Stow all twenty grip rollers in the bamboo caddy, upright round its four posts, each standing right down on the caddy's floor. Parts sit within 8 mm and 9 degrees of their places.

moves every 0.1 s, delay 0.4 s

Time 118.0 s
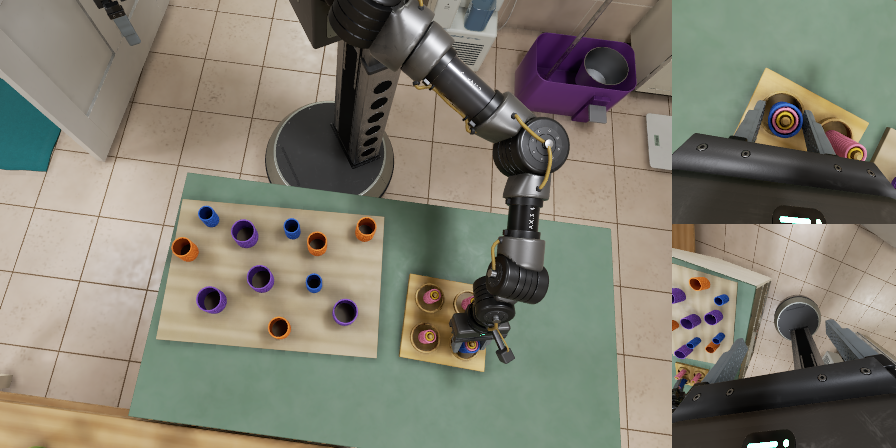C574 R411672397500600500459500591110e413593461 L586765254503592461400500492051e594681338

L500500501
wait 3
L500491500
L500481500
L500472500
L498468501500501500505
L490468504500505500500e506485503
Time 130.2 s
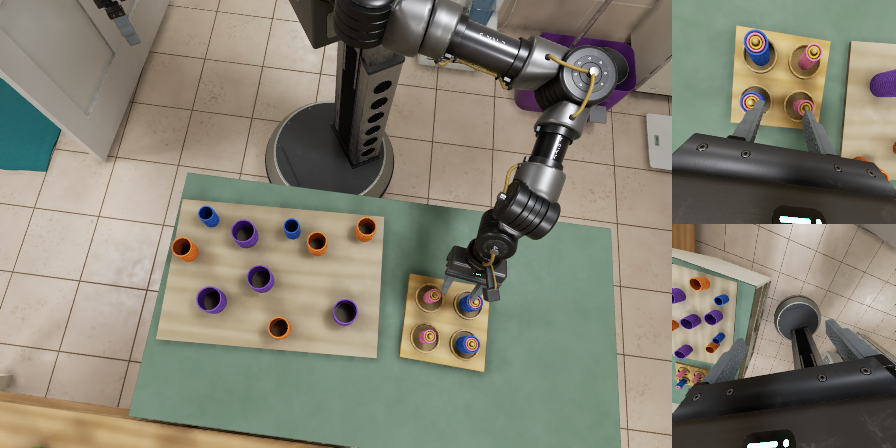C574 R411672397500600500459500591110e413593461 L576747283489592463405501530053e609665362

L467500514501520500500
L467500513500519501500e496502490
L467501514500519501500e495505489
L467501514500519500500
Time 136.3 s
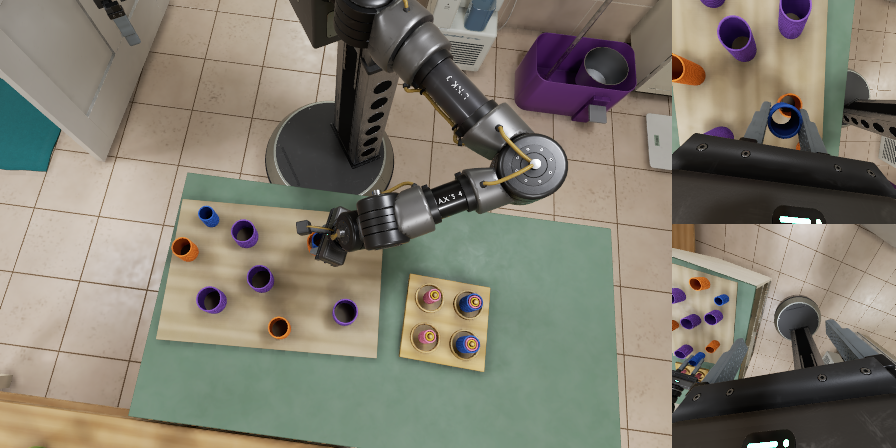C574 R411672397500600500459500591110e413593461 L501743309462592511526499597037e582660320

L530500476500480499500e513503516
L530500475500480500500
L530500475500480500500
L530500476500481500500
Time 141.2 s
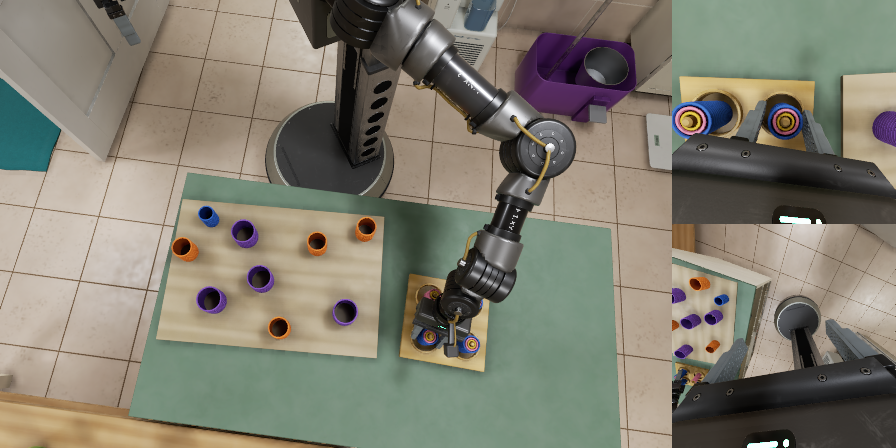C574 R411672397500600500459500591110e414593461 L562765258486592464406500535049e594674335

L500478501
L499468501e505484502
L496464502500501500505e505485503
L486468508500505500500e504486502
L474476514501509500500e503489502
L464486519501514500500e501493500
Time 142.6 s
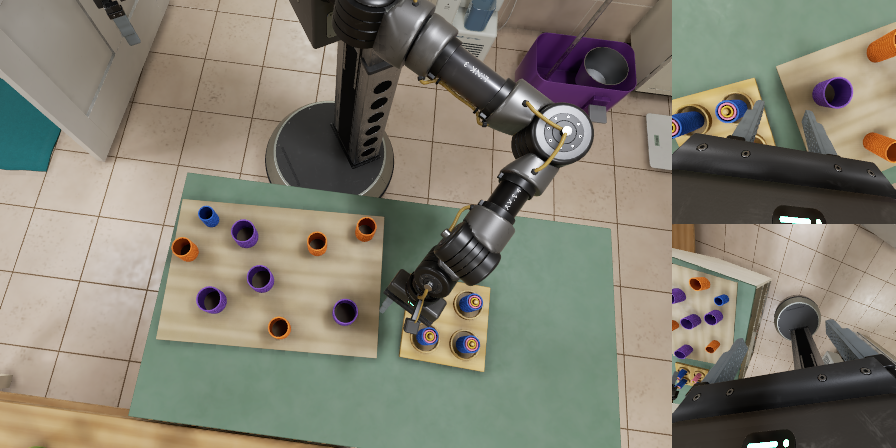C574 R411672397500600500459500591110e413593461 L540747270476592470423501564054e595665335

L459500522500520501500e485499483
L459500523500520501500e482499481
L460501523501520500500e478498478
L460500523501520500500e475499477
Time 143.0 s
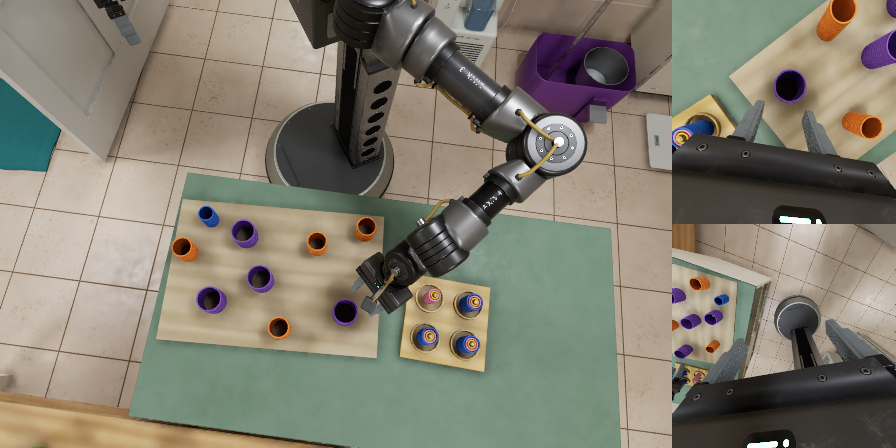C574 R411672397500600500459500591110e414593461 L523747280468592478444500583054e591665330

L459500523500520500500
L459500524500520500500
L460501524500520500500
L460500523500520501500
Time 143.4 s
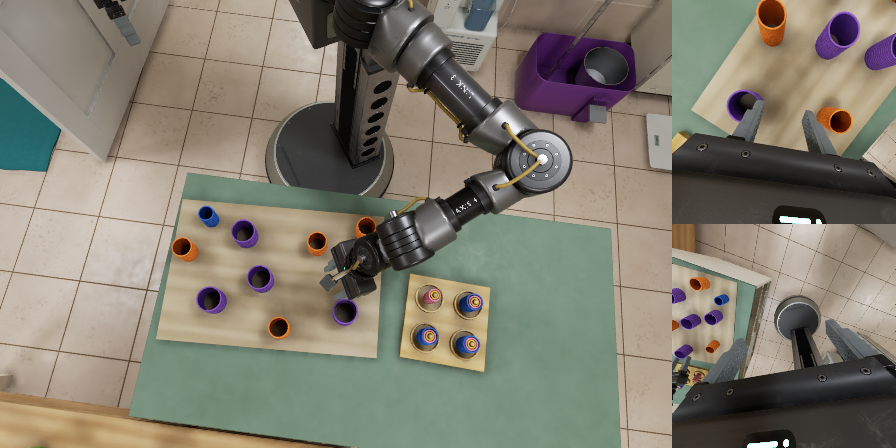C574 R411672397500600500459500591110e414593461 L506748289463592488470500595054e584664322

L460500523500520500500
L460500523501519500500
L460500523501520500500
L460500523500520500500
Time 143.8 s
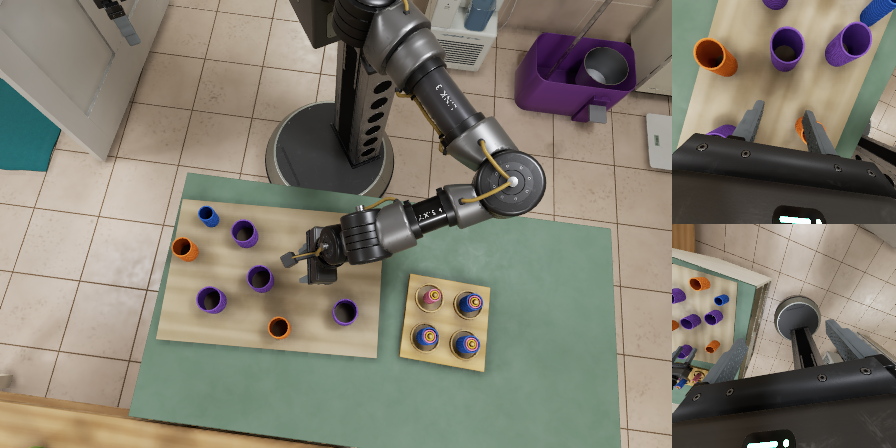C574 R411672397500600500459500591110e413593461 L489748299462592499498500600054e572662312

L461500523500520501500
L461500523500520501500
L462500523500519500500
L461501523500519500500e447492491
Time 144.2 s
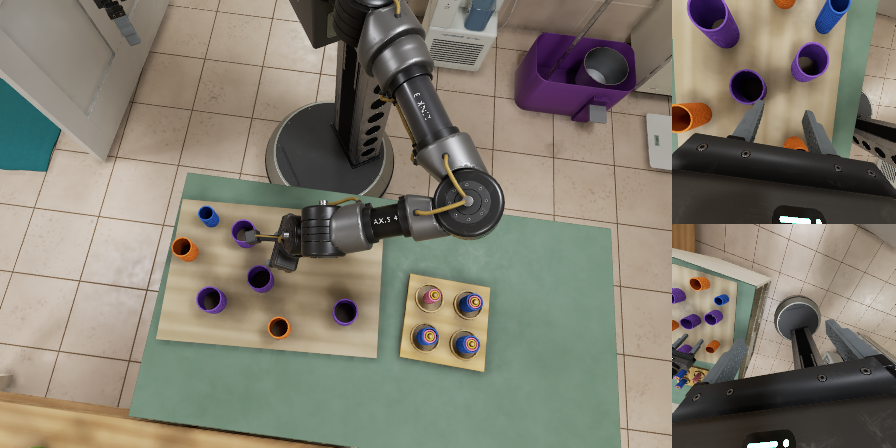C574 R411672397500600500459500591110e413593461 L473748308463592511527499596054e555659303

L461503523500520500500
L461506522500520500500
L463509522500520500500
L467510520500519501500
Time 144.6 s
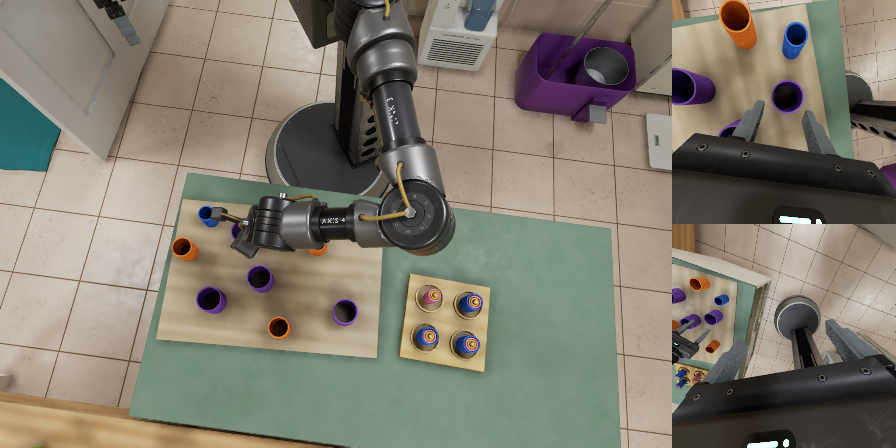C574 R411672397500600500459500591110e413593461 L457749318467592520553500585054e535657297

L472511517500519501500
L479509513500516500500
L486507509500513500500
L493503504500507500500
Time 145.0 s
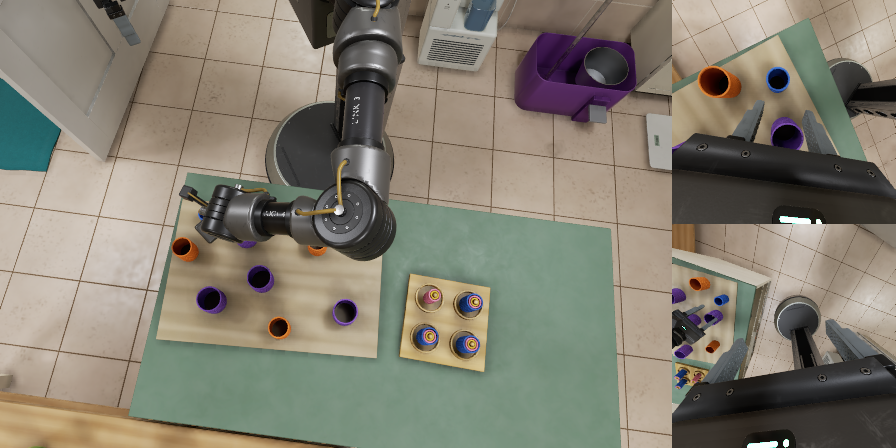C574 R411672397500600500459500591110e414593461 L441751327475592529575500567054e511656296

hold
L501500500
hold
hold
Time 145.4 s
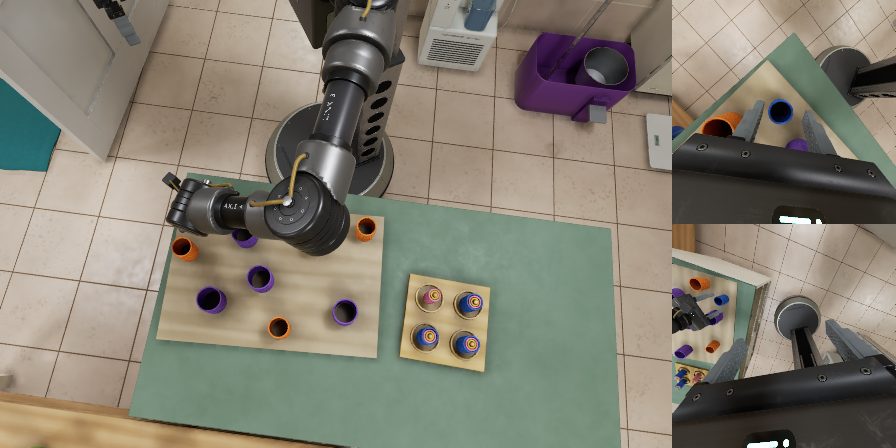C574 R411672397500600500459500591110e414593461 L431755333482592534588500547054e496657299

L500513500
L500526501
L500530501
L500524500
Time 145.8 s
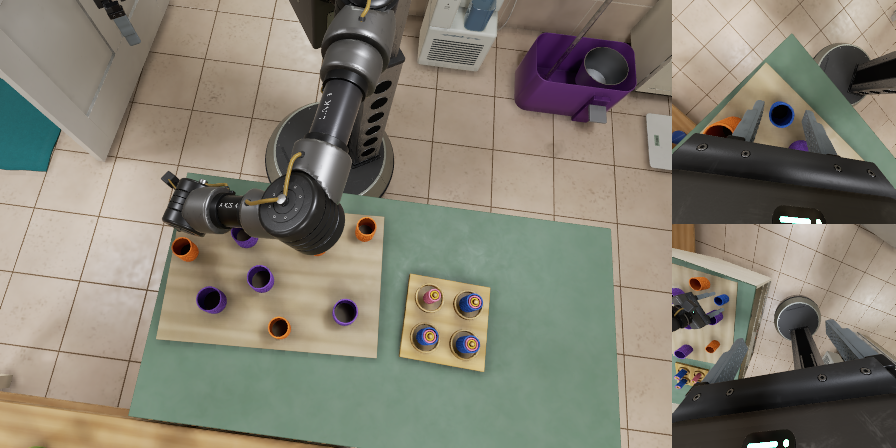C574 R412672397500600500459500591110e413593461 L431755333483592535589500545054e495657299

L500514500
hold
hold
L500499501500500500474
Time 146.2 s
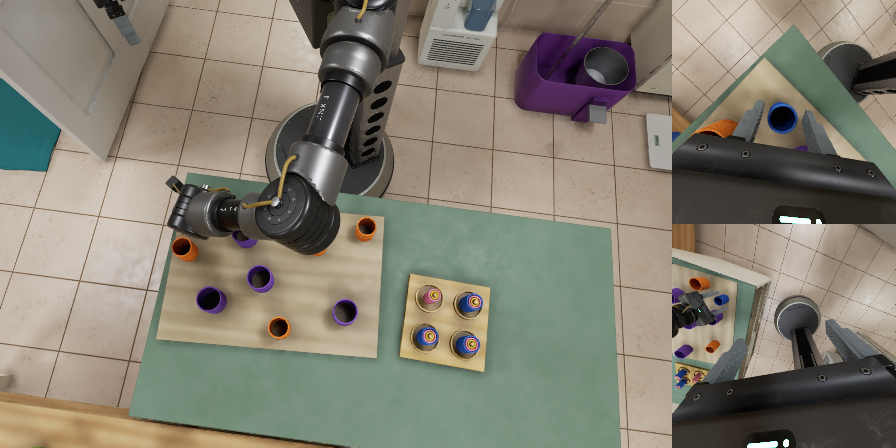C574 R411672397500600500459500591110e413593461 L431763333483592535589499545054e493662300

L500499500
hold
hold
hold
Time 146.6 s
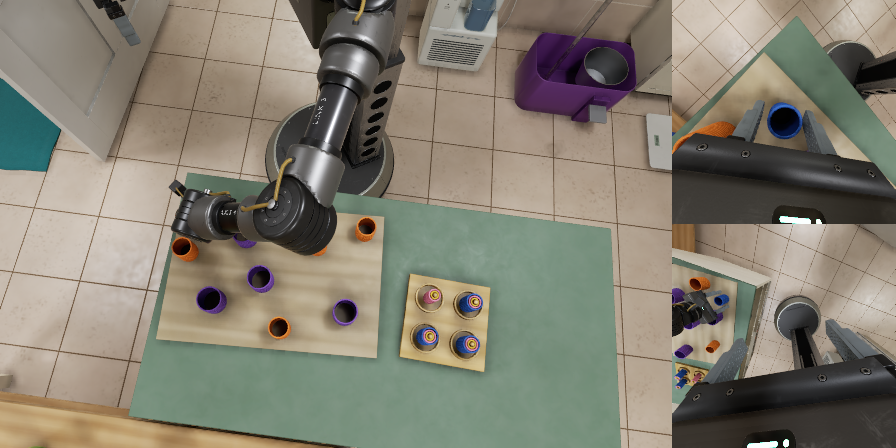C574 R411672397500600500459500591110e413593461 L431767333483592535589500546054e492664300

hold
hold
hold
L500489500e500490499
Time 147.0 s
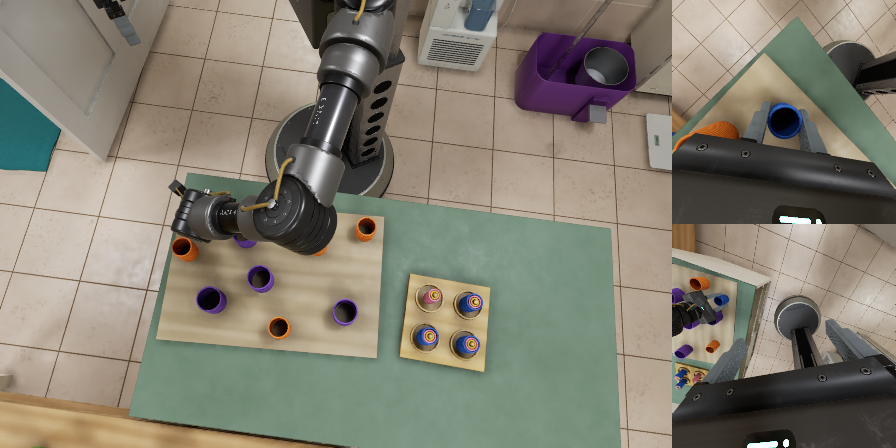C574 R411672397500600500459500591110e413593461 L431767333483592535589500546037e492664300

L500478500
L500467500
L502461500
L509459497500496500500
L518463494500491500500
L529473490500486500500
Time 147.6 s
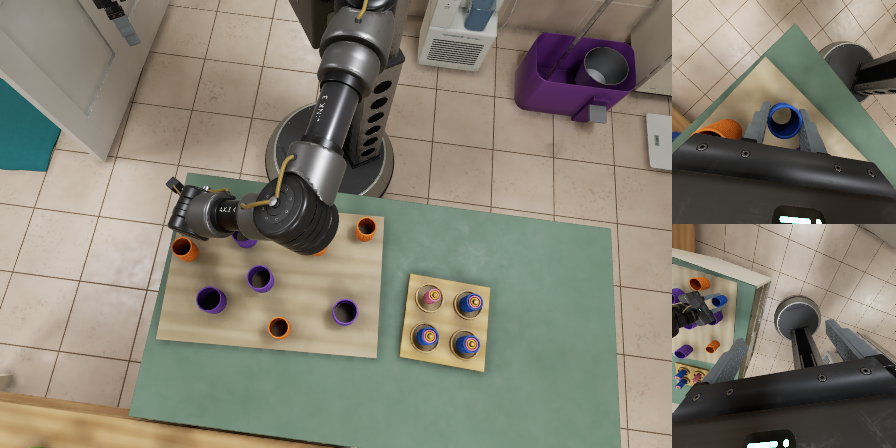C574 R411672397500600500459500591110e413593461 L431761333483592535589500546037e493661300

L538484486500482500500
L543494484500481500500
L544498483501481500500
L544500484501481499500
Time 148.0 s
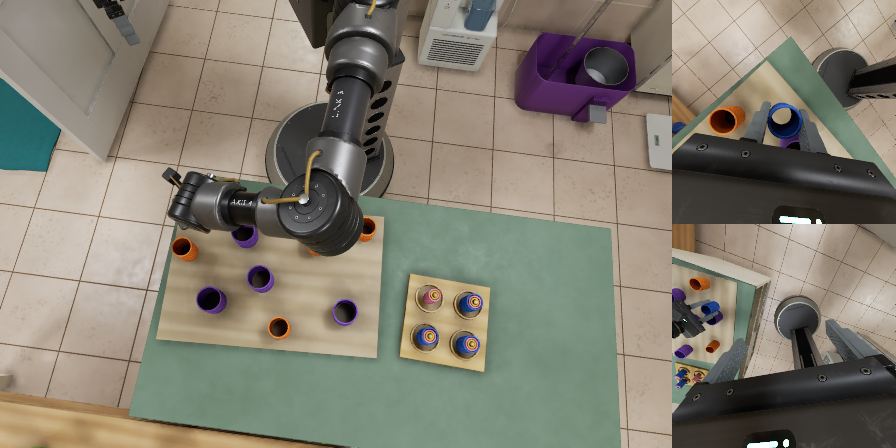C574 R411672397500600500459500591110e413593461 L436745331479592533585500553037e502653298

L543501484500480499500
L543501484500480500500
L544500484500481500500
L544500484500481500500
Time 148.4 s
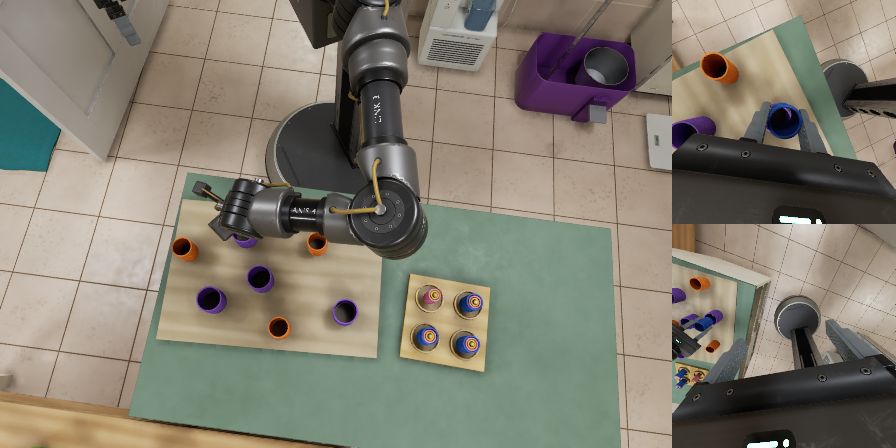C574 R412672397500600500459500591110e413593461 L453743324471592527567500574037e526654296

L544501483500481499500e553515525
L544501483500481499500
L544501484500481500500
L544500484499481500500
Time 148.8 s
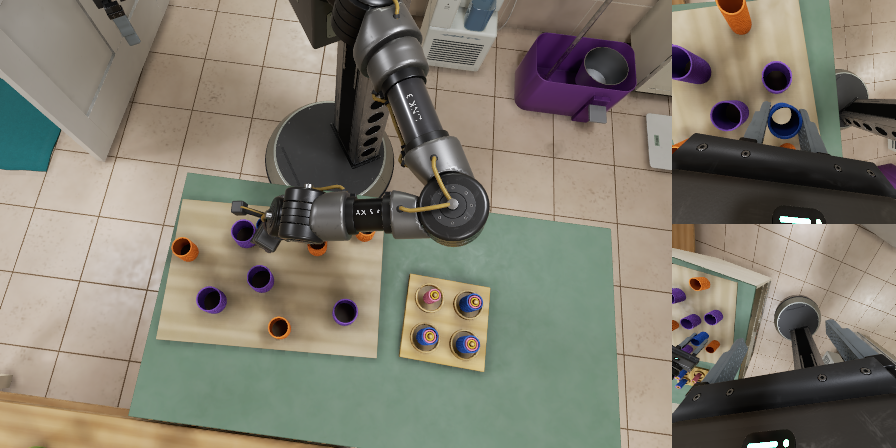C574 R411672397500600500459500591110e413593461 L471743318465592518544500590037e551658301

L545500483500480499500
L545500483500480499500e537511535
L545501483500481500500
L544501483499481500500
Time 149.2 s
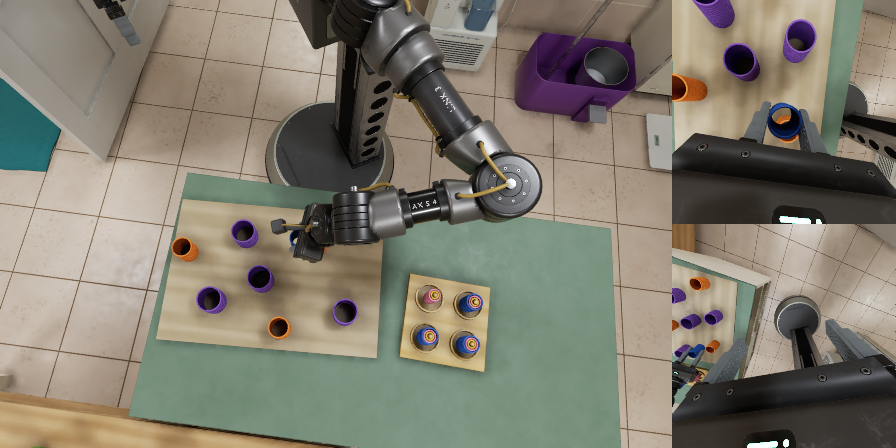C574 R411672397500600500459500591110e413593461 L489743310461592508518499598037e573664313

L545501483500481499500
L546500483500480499500
L545500483500480500500e521504532
L546501483499480500500e518505531
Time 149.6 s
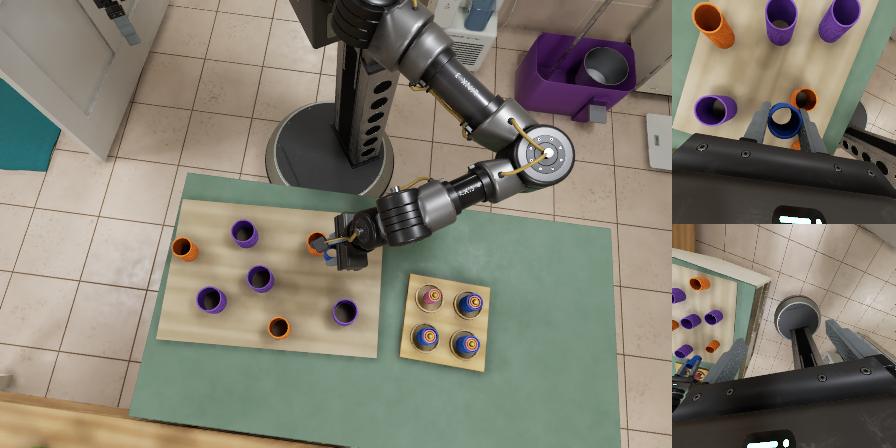C574 R411672397500600500459500591110e413593461 L508743303461592497490499600037e589668327

L545501483499480500500e515502527
L546500484500481500500e512499523
L546500484500481500500e510500521
L545500483500481499500e509500519
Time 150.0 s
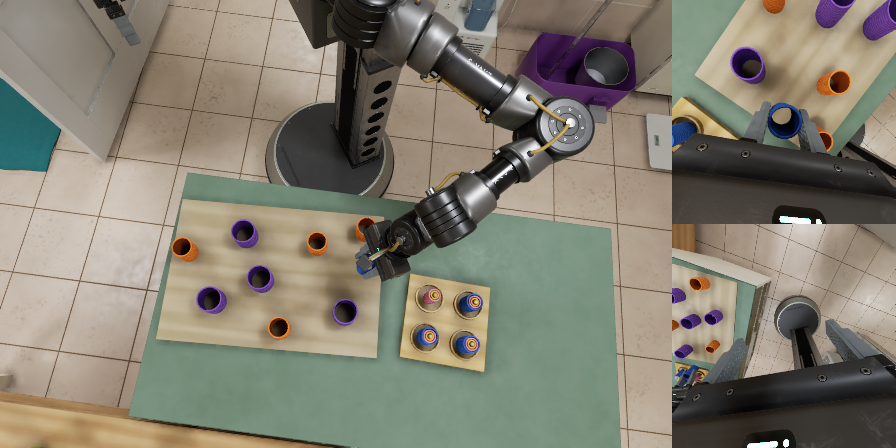C574 R411672397500600500459500591110e413593461 L527743296464592486463499593037e599669340

L545501483500481499500
L542500485500480499500
L537500487499481500500
L528500490499484500500
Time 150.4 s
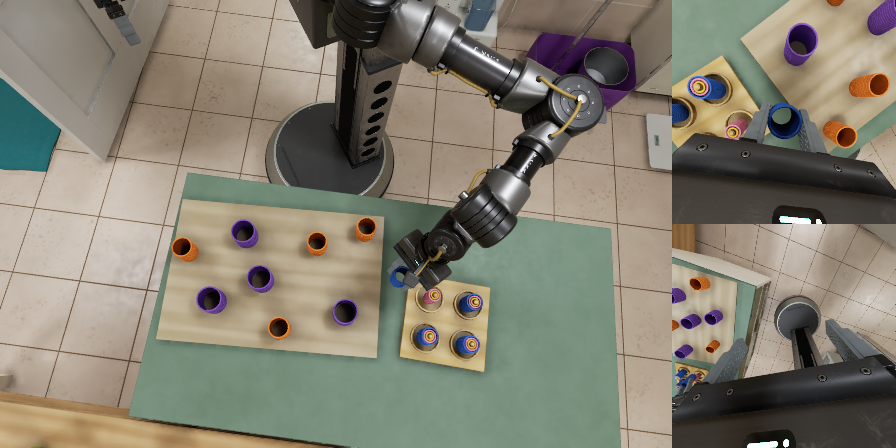C574 R411672397500600500459500591110e413593461 L546744289469592477439499579037e604669351

L520500493500487500500
L511500497500492499500
hold
hold
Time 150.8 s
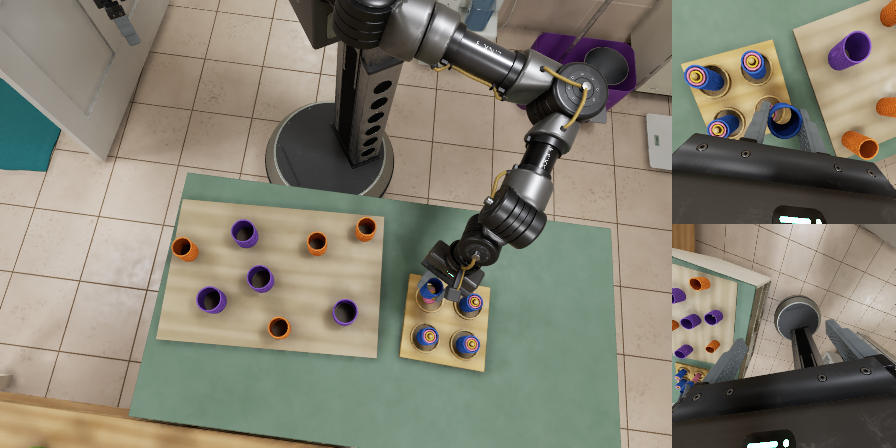C574 R411672397500600500459500591110e414593461 L562744283476592469420500560037e607669356

L499499500
hold
hold
L500509500e499509501
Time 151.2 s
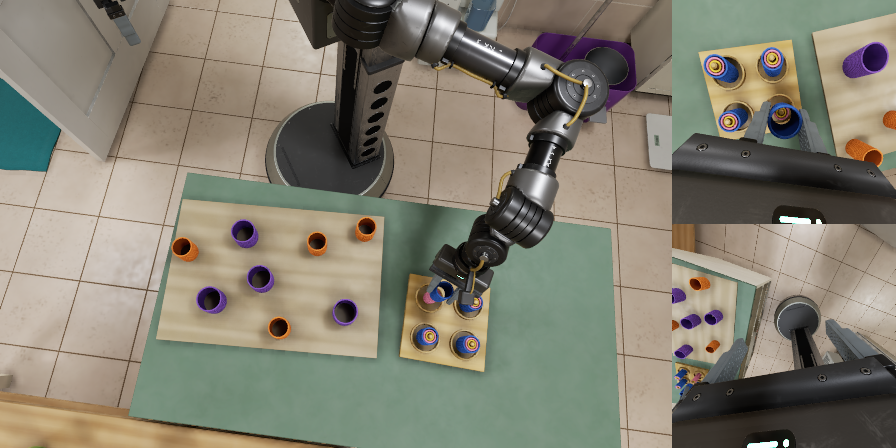C574 R411672397500600500459500591110e414593461 L566744281480592467415500552037e607669358

L499517501e498514501
L499518501
L500515500
L500517500
L500520500
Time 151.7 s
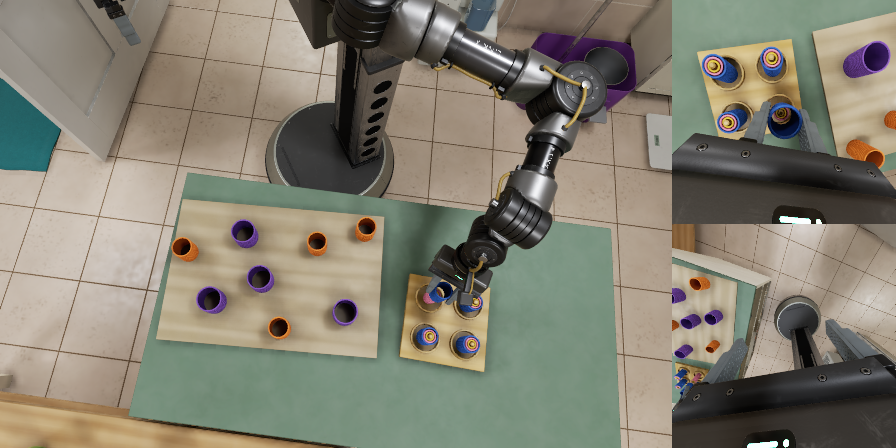C574 R411672397500600500459500591110e414593461 L566746281480592467415500552037e607670357

L500525500
L500529500
L500525501e497508498
L500516501e498501496
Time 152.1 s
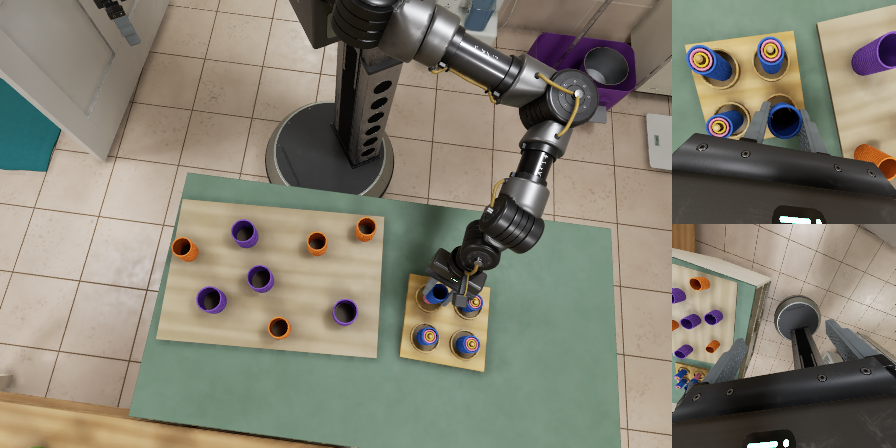C574 R411672397500600500459500591110e413593461 L566754281480592467415500552037e606674357

L500507501e500497498
hold
hold
hold
